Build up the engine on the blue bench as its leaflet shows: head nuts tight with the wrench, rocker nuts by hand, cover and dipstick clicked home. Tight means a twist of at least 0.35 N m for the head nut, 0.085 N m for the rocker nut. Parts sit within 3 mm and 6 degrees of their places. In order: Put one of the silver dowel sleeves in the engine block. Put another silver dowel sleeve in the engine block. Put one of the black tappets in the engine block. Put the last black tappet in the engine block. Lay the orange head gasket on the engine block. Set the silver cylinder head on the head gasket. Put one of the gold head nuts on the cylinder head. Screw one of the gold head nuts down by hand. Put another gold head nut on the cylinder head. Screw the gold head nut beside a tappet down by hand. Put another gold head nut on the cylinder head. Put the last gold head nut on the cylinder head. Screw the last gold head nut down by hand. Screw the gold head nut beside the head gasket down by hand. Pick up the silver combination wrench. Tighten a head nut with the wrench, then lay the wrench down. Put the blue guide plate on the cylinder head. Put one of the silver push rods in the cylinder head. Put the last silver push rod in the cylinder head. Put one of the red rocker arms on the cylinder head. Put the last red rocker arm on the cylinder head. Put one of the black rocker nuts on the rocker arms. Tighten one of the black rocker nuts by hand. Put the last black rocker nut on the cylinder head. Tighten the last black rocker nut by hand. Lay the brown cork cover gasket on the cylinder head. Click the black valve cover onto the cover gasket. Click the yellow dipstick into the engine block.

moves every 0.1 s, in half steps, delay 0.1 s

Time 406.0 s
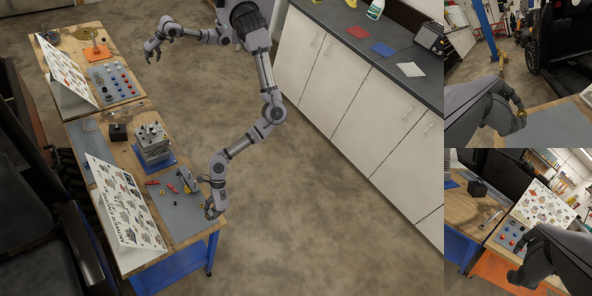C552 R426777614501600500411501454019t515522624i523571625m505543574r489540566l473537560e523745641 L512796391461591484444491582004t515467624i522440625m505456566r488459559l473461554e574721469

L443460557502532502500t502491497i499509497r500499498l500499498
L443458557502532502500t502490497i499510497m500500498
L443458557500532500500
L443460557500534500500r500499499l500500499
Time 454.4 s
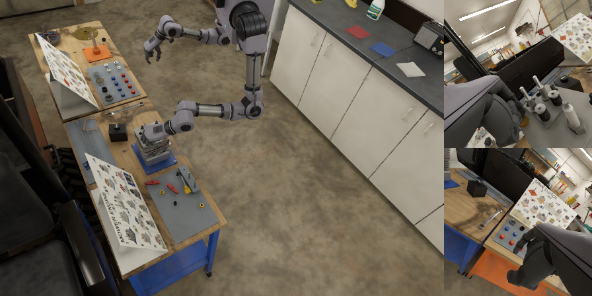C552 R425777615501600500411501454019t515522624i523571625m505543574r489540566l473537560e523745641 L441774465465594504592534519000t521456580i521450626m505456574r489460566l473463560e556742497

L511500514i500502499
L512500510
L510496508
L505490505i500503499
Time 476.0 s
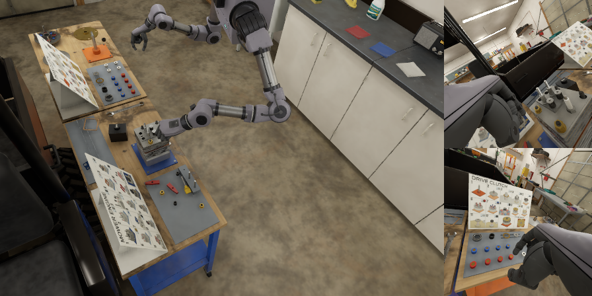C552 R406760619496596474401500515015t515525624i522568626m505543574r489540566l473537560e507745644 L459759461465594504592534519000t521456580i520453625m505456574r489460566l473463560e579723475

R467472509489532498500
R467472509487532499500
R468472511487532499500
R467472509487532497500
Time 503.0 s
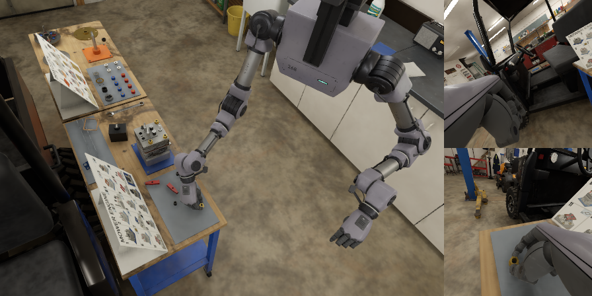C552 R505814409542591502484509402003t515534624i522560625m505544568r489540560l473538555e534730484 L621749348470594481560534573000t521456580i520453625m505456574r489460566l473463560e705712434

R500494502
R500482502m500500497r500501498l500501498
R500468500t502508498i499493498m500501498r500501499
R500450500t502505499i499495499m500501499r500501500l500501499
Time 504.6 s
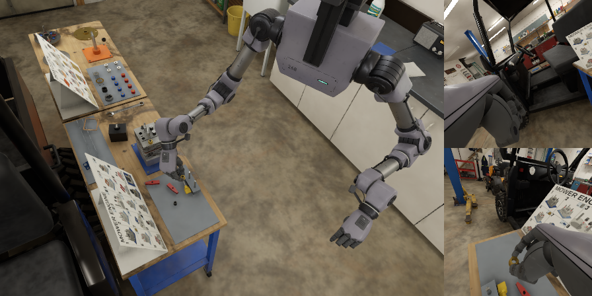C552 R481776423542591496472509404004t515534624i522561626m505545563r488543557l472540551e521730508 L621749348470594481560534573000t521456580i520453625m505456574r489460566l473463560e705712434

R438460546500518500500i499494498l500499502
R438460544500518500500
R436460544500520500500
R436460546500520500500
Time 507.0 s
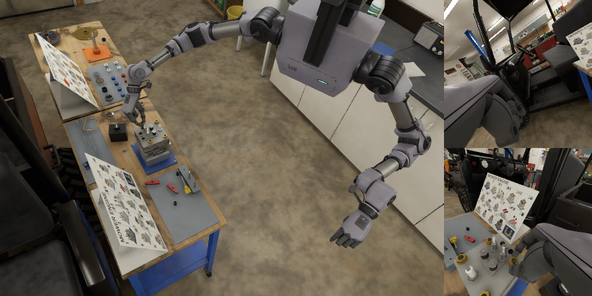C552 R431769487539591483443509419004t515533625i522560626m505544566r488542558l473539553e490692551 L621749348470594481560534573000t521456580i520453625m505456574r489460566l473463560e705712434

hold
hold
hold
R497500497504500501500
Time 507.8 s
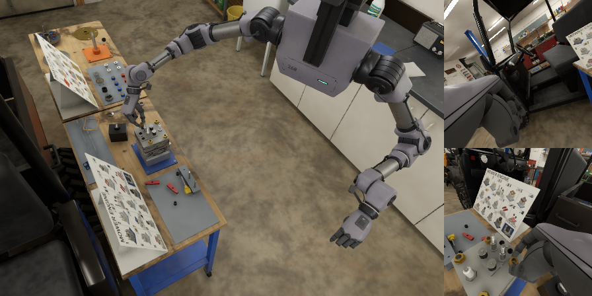C552 R430769487538592487443512419004t516533625i522560626m505544566r488542559l473539554e491693551 L621749348470594481560534573000t521456580i520453625m505456574r489460566l473463560e705712434

R500504498
R500504500
R500506502
R500506500
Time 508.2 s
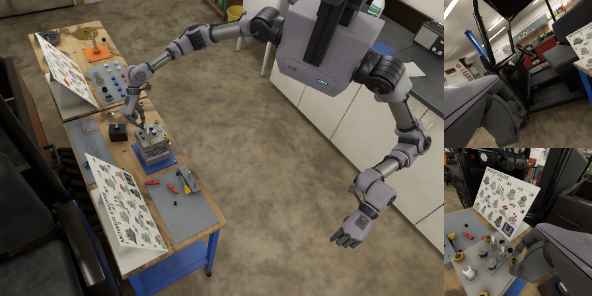C552 R430770487538592488443513419004t516533625i522560626m505544566r488542559l473539554e491694550 L621749348470594481560534573000t521456580i520453625m505456574r489460566l473463560e705712434

R500508500
R500508500
R500508500
R500506500
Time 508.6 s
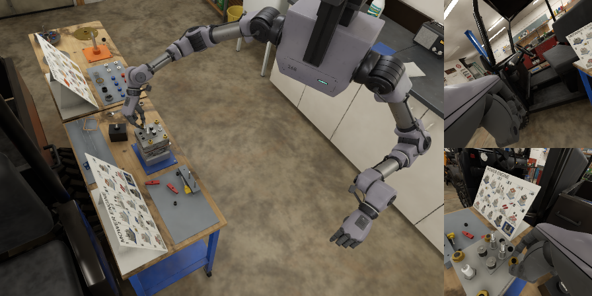C552 R430772487538592488443513419004t516533625i522560626m505544566r488542559l473539554e491695549 L621749348470594481560534573000t521456580i520453625m505456574r489460566l473463560e705712434

R500506500
hold
R500504500
R500504500
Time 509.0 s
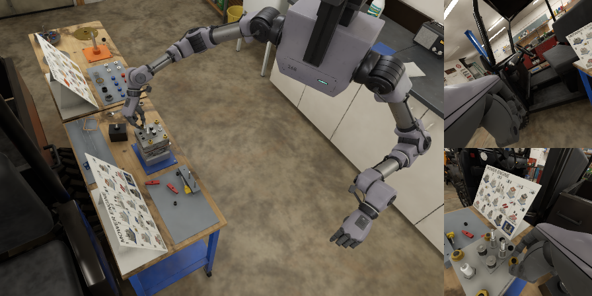C552 R430773487538592488443513419004t515533625i522560626m505544566r488542559l473539554e492696548 L621749348470594481560534573000t521456580i520453625m505456574r489460566l473463560e705712434

R500506500
hold
hold
hold
R500502500500510500500
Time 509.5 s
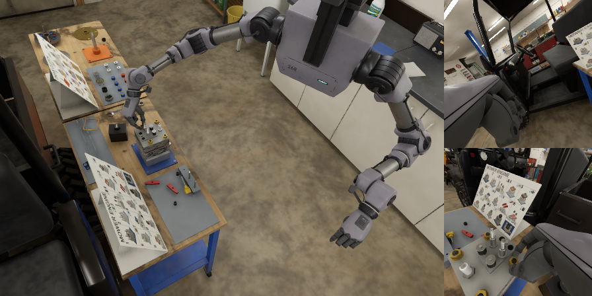C552 R430773487538592488443513419004t515533625i522560625m505544566r488542559l473539554e492697548 L621749348470594481560534573000t521456580i520453625m505456574r489460566l473463560e705712434

R500502502500520500500
R503502503500528500500
R503502503500536502500t501508497
R503502503500540500500t501509497i499493498m500500499r500500499l500501499
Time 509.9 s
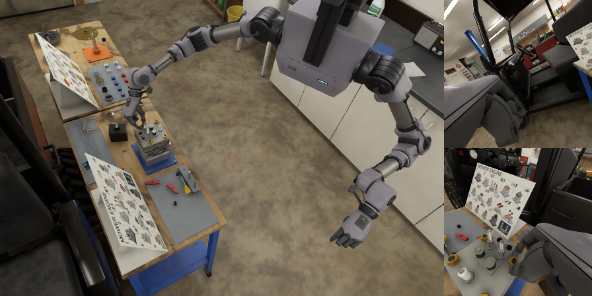C552 R430773487537592483434513426004t515532625i522560625m505544566r488542559l473539554e493695551 L621749348470594481560534573000t521456580i520453625m505456574r489460566l473463560e705712434

R503502503500540500500t501510497i499492497m500500498r500500498l500501498
R503502503500540500500t502511497i499491497m500500497
R503502503500540502500t502512496i499490496r500501498
R503502503498540500500t503513496l500501499
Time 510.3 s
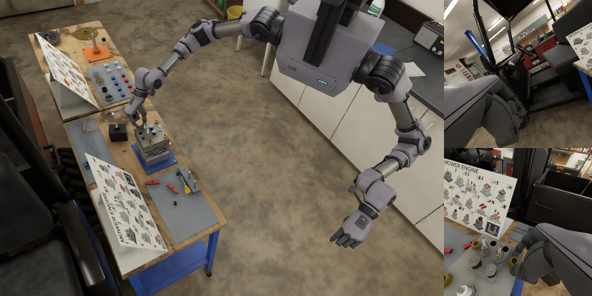C552 R430774487531592474416513448003t514533624i522559625m505544565r488542558l472540552e496693558 L621749348470594481560534573000t521456580i520453625m505456574r489460566l473463560e705712434

R503500503498542500500m500501499
R502500502500542500500t503512497r500500499
R502502502500540502500
R503502503500540502500
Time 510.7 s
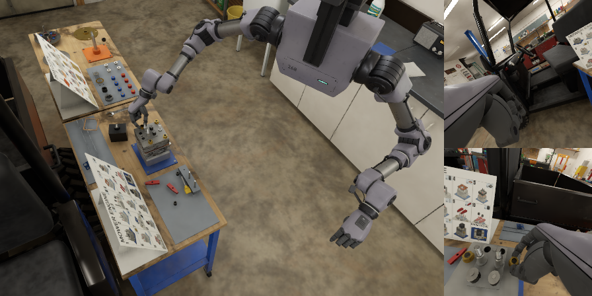C552 R431774487522592466404513474004t514533624i522559625m505545563r488543556l472541551e500695561 L621749348470594481560534573000t521456580i520453625m505456574r489460566l473463560e705712434

R505500503500538500500
R502500502500532500500
R502502502500524500500t503510497i499491497
R500500502500514500500t503507498i499494498
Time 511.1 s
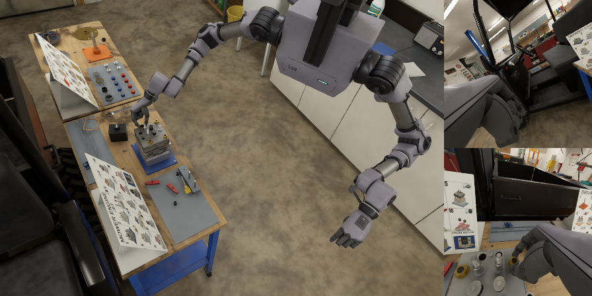C552 R431774488512592462401513500004t514534624i522560625m505545563r488543556l472541551e505699562 L621749348470594481560534573000t521456580i520453625m505456574r489460566l473463560e705712434

R500498500500506500500t503508498i499493498m500499501r500500501l500499500
R500496500t503507498i499494498
R500496500t503506499i500495499m500499502r500499502l500499501
R498496500m500500502r500499502l500499502
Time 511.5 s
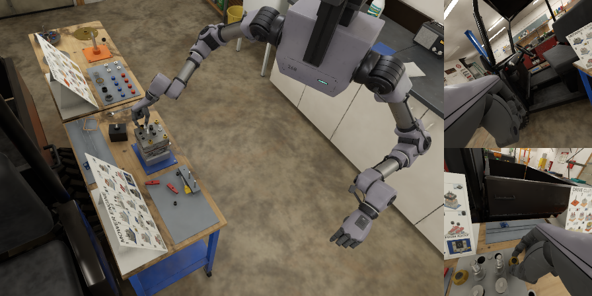C552 R431773488509592461401513506004t515533624i522560625m505545564r488543556l472540551e506700562 L621749348470594481560534573000t521456580i520453625m505456574r489460566l473463560e705712434

Rt502507498i499493498
Rt502509497i499492497
Rt503510497i499491497m500500499r500500499l500501499
Rt502508498i499493498
Rt501502500i500498500m500500499r500500499l500500499
Rt500499500i500501500m500500501r500500501l500499501
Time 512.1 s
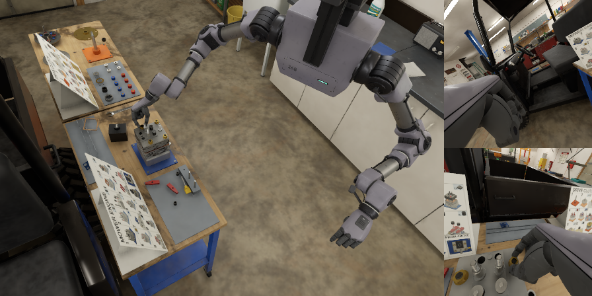C552 R431773488509592461401513506004t515533625i522560626m505544564r488542557l472540552e506700562 L621749348470594481560534573000t521456580i520453625m505456574r489460566l473463560e705712434

hold
Rt500499500i500501500
Ri500502500
Rt500497500i500503500
Rt501497500
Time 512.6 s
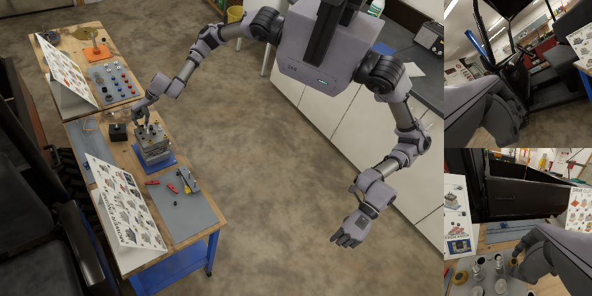C552 R431773488509592461401513506007t514531625i522562626m505544565r488542558l473539553e505699562 L621749348470594481560534573000t521456580i520453625m505456574r489460566l473463560e705712434

hold
Rm500499504r500499504l500499503
R500498500t500500499m500500506r500499505l500499504
R500492500m500500506r500499505l500499505
R500486502t500501500m500500505r500499504
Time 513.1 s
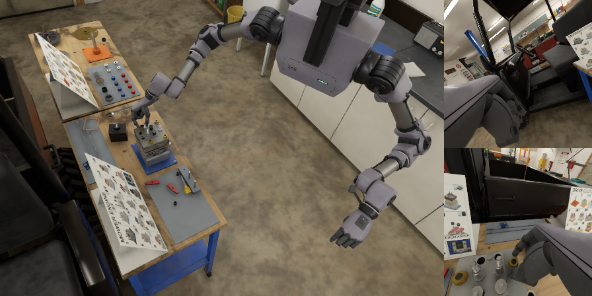C552 R431773488509592461401513506011t515528625i522564626m505544569r489541562l473538556e505699562 L621749348470594481560534573000t521456580i520453625m505456574r489460566l473463560e705712434

R498488502503494503500l500500502
R498492502504488507500l500500501
R498496502506480511500r500500501
R498494502507474513500
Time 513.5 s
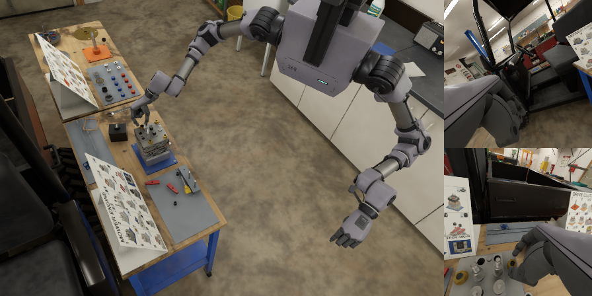C552 R431771488508592463401510502010t515529625i522564626m505544574r489540565l473538559e504696564 L621749348470594481560534573000t521456580i520453625m505456574r489460566l473463560e705712434

R499494504507472515500
R499494504507472515500
R499494504510472516500
R497492505510472516500
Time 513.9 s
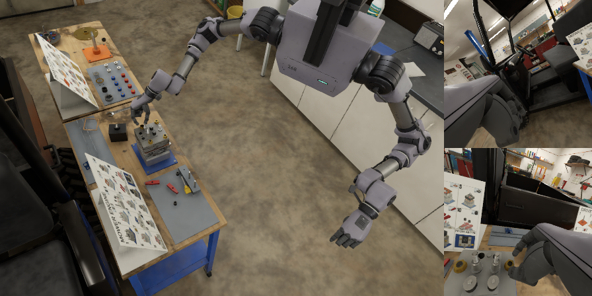C552 R431769489506595469401500484010t515529625i522564626m505544574r489540566l473538559e503693565 L621749348470594481560534573000t521456580i520453625m505456574r489460566l473463560e705712434

R497492505508472517500
R497494505507472515500
R499494504507472515500
R499494504507474515500
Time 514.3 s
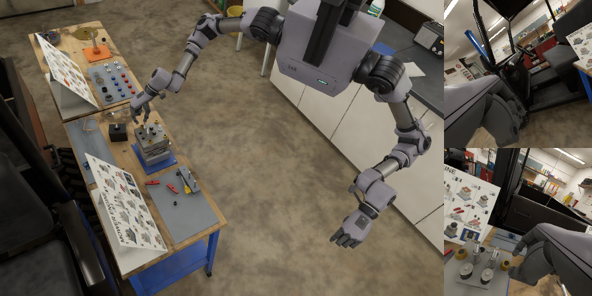C552 R430768490500597476407491464010t515529625i522564626m505544574r489540566l473538559e502689567 L621749348470594481560534573000t521456580i520453625m505456574r489460566l473463560e705712434

R499494504507476515500
R499496504507478513500
R498496502504484509500
R500498502503488505500
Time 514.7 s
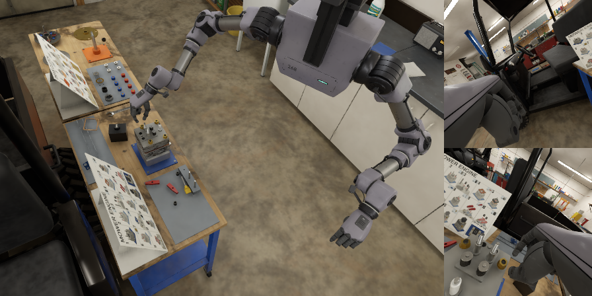C552 R429767491494598481416484447010t515529625i522564626m505544574r489540566l473538559e501686568 L621749348470594481560534573000t521456580i520453625m505456574r489460566l473463560e705712434

hold
hold
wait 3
R498498500
hold
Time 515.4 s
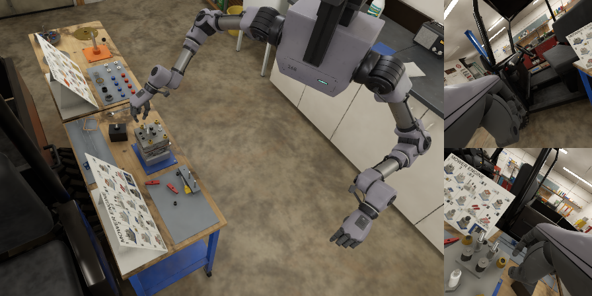C552 R429767491492598482420483443010t515529625i522564626m505544574r489540566l473538559e500685568 L621749348470594481560534573000t521456580i520453625m505456574r489460566l473463560e705712434

hold
hold
hold
Rt515506499i501513501m500500505r500500501
Rt539523491i504539497m500510532r500499516l500499506
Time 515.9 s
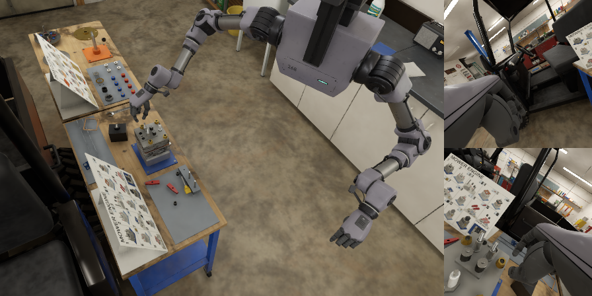C552 R429766492492598482420483443010t516529625i522565626m505544574r489540566l473538559e500685568 L621749348470594481560534573000t521456580i520453625m505456574r489460566l473463560e705712434

Rt549542476i506559487m500553551r499525547l499507528
Rt535555462i506558476m500597530r494577547l492543544
Rt502555458i504538478m500598495r492598518l484579523
Rt489536471i502518485m500560476r493576488l484576496
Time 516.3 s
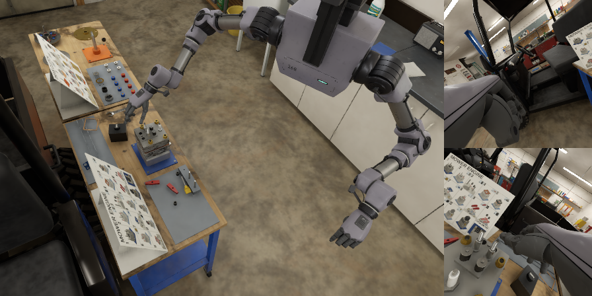C552 R429766492492598482420483443030t571577596i529629610m505615625r486586621l469559600e500685568 L621749348470594481560534573000t521456580i520453625m505456574r489460566l473463560e705712434

Rt491514489i501508492m500511492l492538487
Rt499498502i499493507m500495504r499510491l498508494
Rt497485510i496463525m500454520r502483510l502493506
Rt487472513i493430528m500413500r507430513l509461513
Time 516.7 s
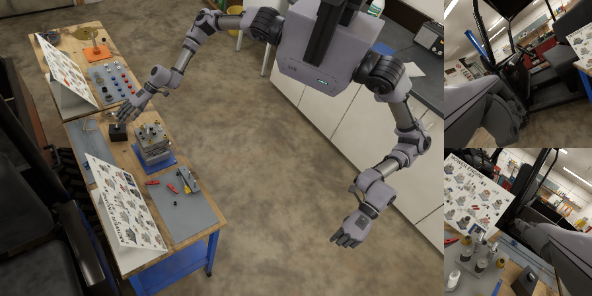C552 R429766492492598482420483443025t560599578i529636605m505643611r480640602l457616591e500685568 L621749348470594481560534573000t521456580i520453625m505456574r489460566l473463560e705712434

Rt475460507i492421515m500408464r508404480l515428493
Rt467457496i495446501m500443454r506425454l513433467
Rt476470494r502469453l507463457
Rm500497491
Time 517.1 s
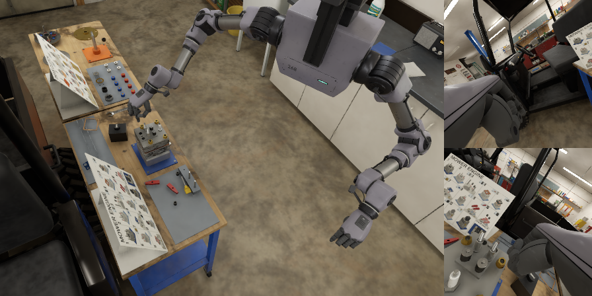C552 R429766492492598482420483443000t531555586i521553626m505545583r489541580l473540577e500685568 L621749348470594481560534573000t521456580i520453625m505456574r489460566l473463560e705712434

Rt494495497i500497499m500499494r500500492l500499491
R498502500t497497497i500496499m500500495l500500497
R498504502t498498498i500496499m500500496
R500508502i500496499l500500499
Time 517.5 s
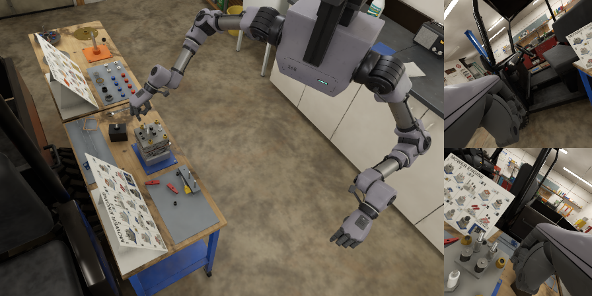C552 R429767492492598482420483443000t522545581i521549625m505544575r489540566l473538560e500685568 L621749348470594481560534573000t521456580i520453625m505456574r489460566l473463560e705712434

R500514502i500499500
R498520502
R498520502
R498520502
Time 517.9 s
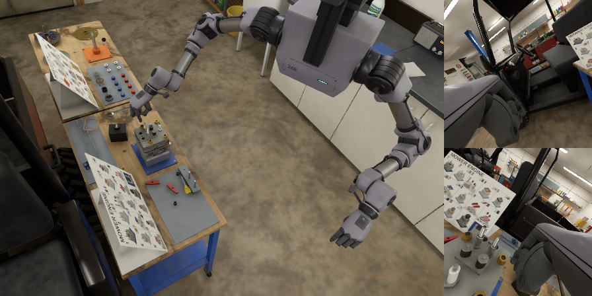C552 R429770492492598482420483443000t521544581i520547624m505544574r489540566l473538559e502689567 L621749348470594481560534573000t521456580i520453625m505456574r489460566l473463560e705712434

R498514500
R500510500
hold
hold
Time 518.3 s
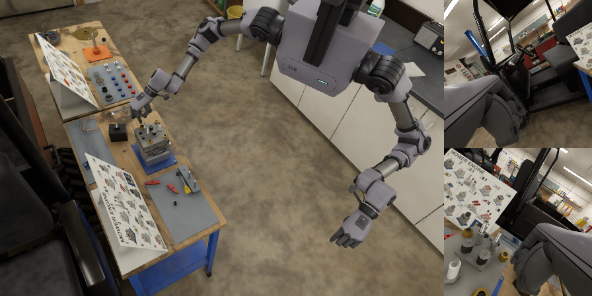C552 R429772492492598482420483443000t521544581i520547624m505544574r489540566l473538559e504694566 L621749348470594481560534573000t521456580i520453625m505456574r489460566l473463560e705712434

hold
R503498495
R509494492
R507490486
R504488483
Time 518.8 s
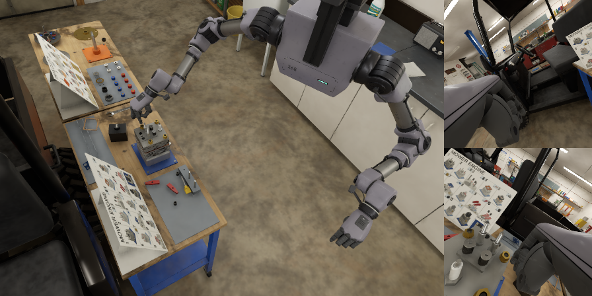C552 R429772492492598482420483443000t521544581i520547624m505544574r489540566l473538559e505694566 L621749348470594481560534573000t521456580i520453625m505456574r489460566l473463560e705712434

R504490472
R510494463
R507504468
R501510477
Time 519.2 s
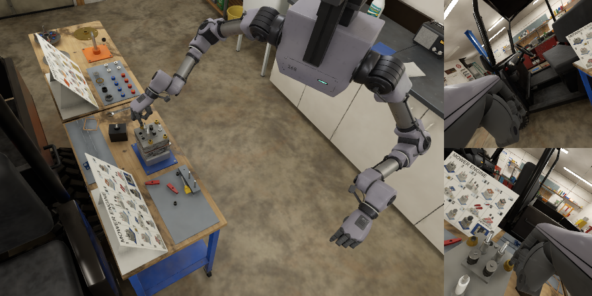C552 R431770486492598482420483443000t521544581i520547624m505544574r489540566l473538559e505696565 L621749348470594481560534573000t521456580i520453625m505456574r489460566l473463560e705712434

R499512488
R500514498
R499510506
R496504509
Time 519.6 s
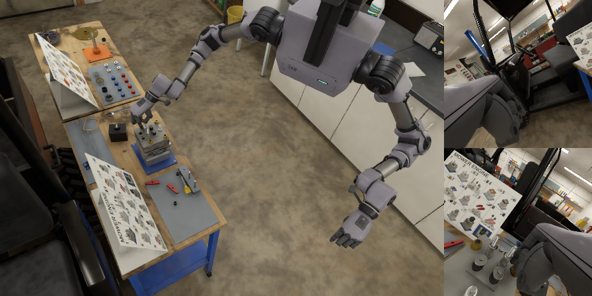C552 R431773484492598482420483443000t521544581i520547624m505544574r489540566l473538559e507701562 L621749348470594481560534573000t521456580i520453625m505456574r489460566l473463560e705712434

R492500510
R488502511
R488502513i500498499
R491500514
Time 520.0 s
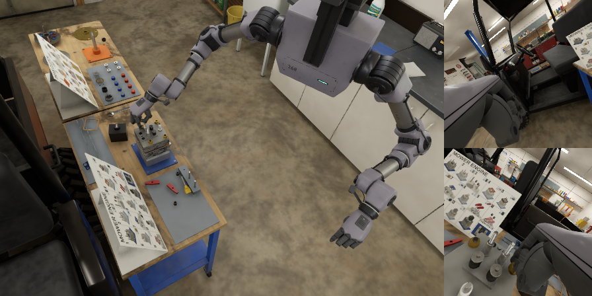C552 R430773485492598481420483443000t521544581i521549625m505544574r489540566l473538559e507701562 L621749347470594481560534573000t521456580i520453625m505456574r489460566l473463560e705712434

R494500518
R496502519i500497499
R500502518
R506502517i500496499
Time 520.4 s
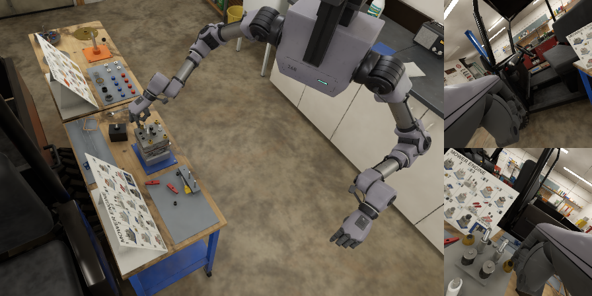C552 R428773487492598481420483443000t521544581i521549625m505544574r489540566l473538559e506699563 L620749347470594481560534573000t521456580i520453625m505456574r489460566l473463560e705712434

R511502514i500497499
R513500512i500496499
R510496510
R508490507i500494498
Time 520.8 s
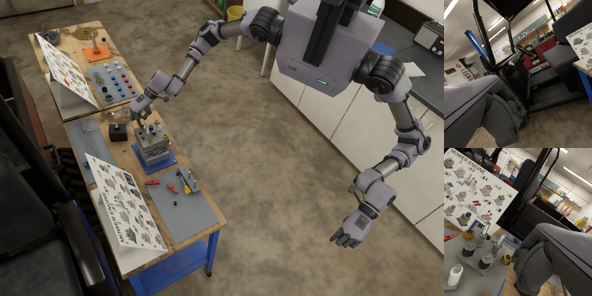C552 R429773490492598482420483443000t521544581i521550625m505544574r489540566l473538559e506696565 L620749348470594481560534573000t521456580i520453625m505456574r489460566l473463560e705712434

R505488495
R503486485i500501500
R505490474i500502501
R505494468i500502501
